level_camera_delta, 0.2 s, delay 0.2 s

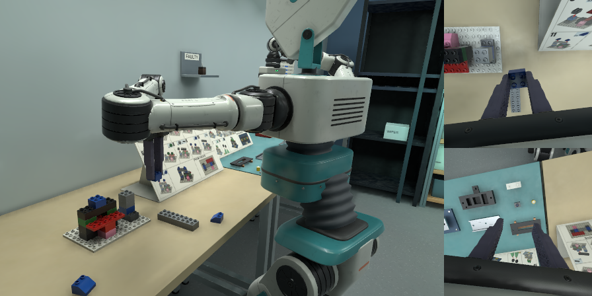R 220 145 1336, 0 100 0, -76 0 -65, 57. L -191 307 842, 1 100 1, 40 -1 91, 30. Base. Camera 438, 1 25 97, 100 -4 0

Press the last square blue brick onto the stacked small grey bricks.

R500500500500500500500 L432512458499515501470 B500500500
